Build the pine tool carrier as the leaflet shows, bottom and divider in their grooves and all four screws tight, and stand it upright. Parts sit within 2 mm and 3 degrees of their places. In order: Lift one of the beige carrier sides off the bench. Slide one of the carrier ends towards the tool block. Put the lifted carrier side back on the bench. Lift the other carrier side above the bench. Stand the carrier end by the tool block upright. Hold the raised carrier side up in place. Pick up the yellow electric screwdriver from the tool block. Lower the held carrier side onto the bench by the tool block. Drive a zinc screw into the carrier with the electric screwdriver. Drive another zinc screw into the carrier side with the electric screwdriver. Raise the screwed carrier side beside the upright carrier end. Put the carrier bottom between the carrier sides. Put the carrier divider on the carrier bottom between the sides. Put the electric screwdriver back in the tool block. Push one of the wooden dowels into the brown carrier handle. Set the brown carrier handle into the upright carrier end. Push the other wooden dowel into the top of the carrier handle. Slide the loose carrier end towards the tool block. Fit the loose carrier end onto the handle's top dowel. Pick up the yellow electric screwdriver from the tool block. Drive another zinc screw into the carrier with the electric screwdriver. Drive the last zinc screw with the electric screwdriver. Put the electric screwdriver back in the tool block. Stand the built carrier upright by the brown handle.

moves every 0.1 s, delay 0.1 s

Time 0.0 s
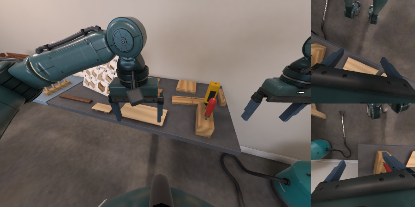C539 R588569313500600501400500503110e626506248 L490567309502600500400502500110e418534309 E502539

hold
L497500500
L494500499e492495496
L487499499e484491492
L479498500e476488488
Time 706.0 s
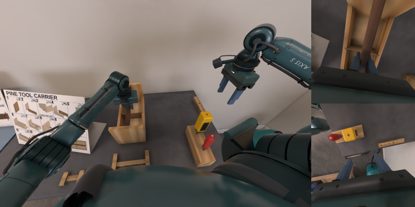C545 R573580338501600500489500599065e624547287 L465617357498598521599500513018e434575279 E474545

L499502504497500500500
L499499503498500500500
L500498501
L501497500499500500500
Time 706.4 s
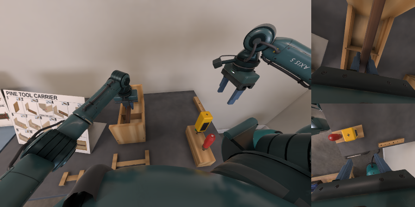C545 R573580338501600500489500599065e624547287 L465619359498599516599500513018e437572280 E474545

hold
hold
hold
hold
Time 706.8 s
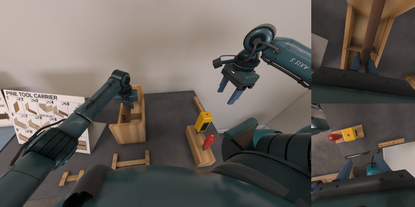C545 R573580338501600500489500599065e624547287 L465619359498599515599500513018e437572281 E474545

hold
L500498500
L500499500
hold
L501499499
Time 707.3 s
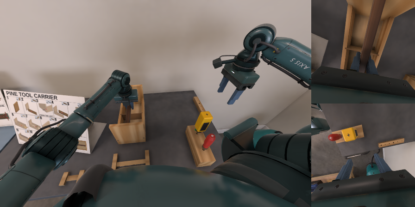C545 R573580338501600500489500599065e624547287 L465620359498599515599500513018e437572281 E474545

L501499499
L501499499
L500499500
L500500500
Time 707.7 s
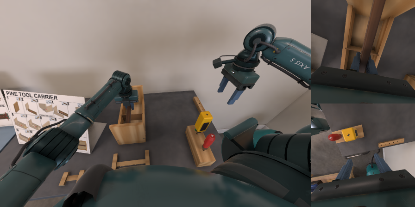C545 R573580338501600500489500599065e624547287 L465621359498599514599501513018e438572281 E474545

L500501500
L500501500
L500501500
L500502500
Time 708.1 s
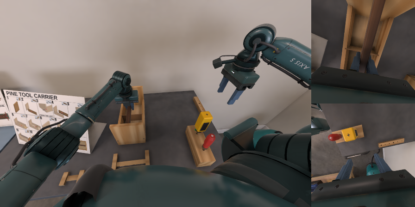C545 R573580338501600500489500599065e624547287 L465621359498599514599501513018e438572281 E474545

L500497499500500500500
hold
L500497500
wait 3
L500497500501500499500
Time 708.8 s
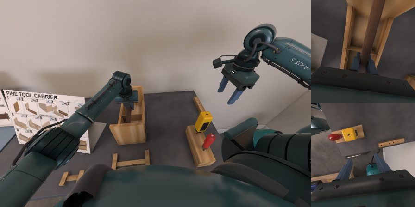C545 R573580338501600500489500599065e624547287 L465621359497599514599501513018e438572281 E474545

hold
L500498500
L500499500501499500500
L500500500
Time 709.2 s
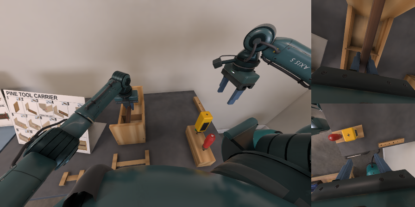C545 R573580338501600500489500599065e624547287 L465621359498599514599501513018e438572281 E474545

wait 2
L500497499500500500500
hold
L500497500
hold
L500497499
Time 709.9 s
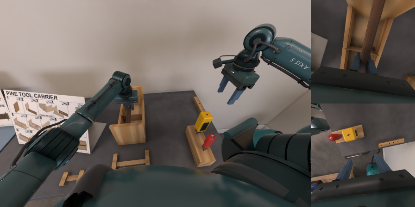C545 R573580338501600500489500599065e624547287 L465621359497599514599501513018e438572281 E474545

hold
hold
hold
L500500500500500500533
hold
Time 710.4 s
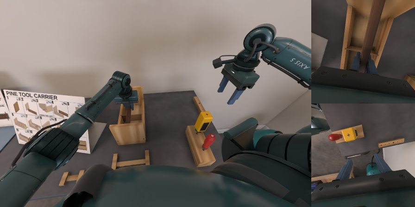C545 R573580338501600500489500599065e624547287 L465621359497599514599501513018e438572281 E474545

hold
hold
hold
hold
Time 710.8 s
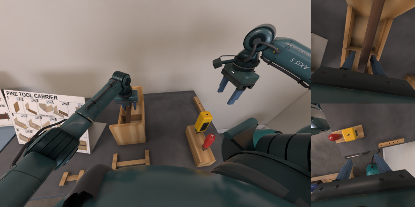C545 R573580338501600500489500599065e624547287 L465621359498599514599501513051e438572281 E474545

L500500500
L500499500
L500496500501500500500
L500490499502500500500
L500484497502500500500
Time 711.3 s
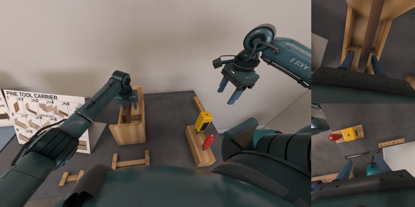C545 R573580338501600500489500599065e624547287 L465619359498599515599500513051e437572281 E474545

L500478496502500500500
L499475495502500500500
L500473493503500500500
L501472490503500500500
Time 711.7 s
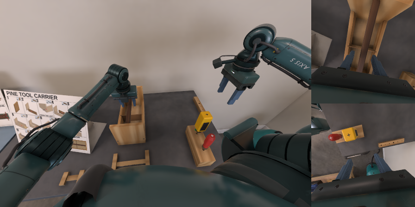C545 R573580338501600500489500599065e624547287 L465609357497598519599500513051e432572280 E474545

L502473487504500501500
L502475485504500501500
L502477482504500500500
L502476480505500500500e484499495
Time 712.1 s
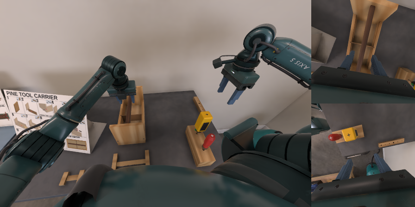C545 R573580338501600500489500599065e624547287 L466598350497597526599500513051e427572278 E474545

L501476479505500501500e478491496
L500477480505500501500e476484498
L501479481505500500500e478483498
L502480483504500500500e482483498
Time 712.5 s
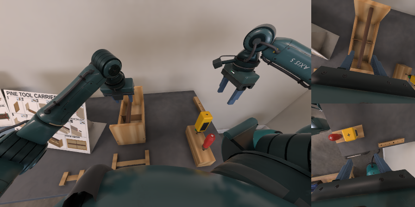C545 R573580338501600500489500599065e624547287 L466588342496594534599500513051e417567277 E474545

L502483485503500500500e486483499
L501487488502500500500e488484499
L501492492502500500500e491487500
L501495495
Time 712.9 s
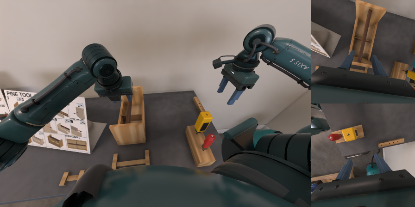C545 R573580338501600500489500599065e624547287 L467582337496592538599499513051e412561276 E474545

hold
hold
hold
hold
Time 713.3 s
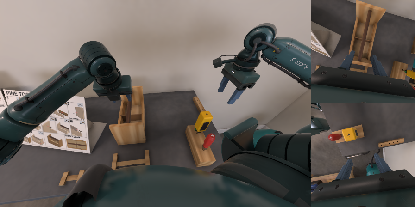C545 R573580338501600500489500599065e624547287 L467581336496592538599499513051e412560276 E474545

hold
hold
hold
hold
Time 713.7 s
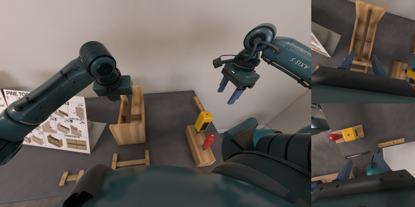C545 R573580338501600500489500599065e624547287 L467581336496592538599499513051e412560276 E474545

hold
hold
hold
hold
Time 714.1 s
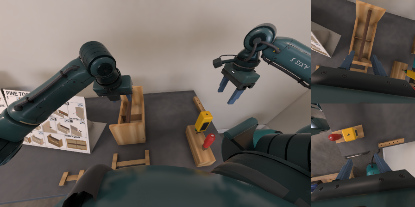C545 R573580338501600500489500599065e624547287 L467581336496592538599499513051e412560276 E474545

done
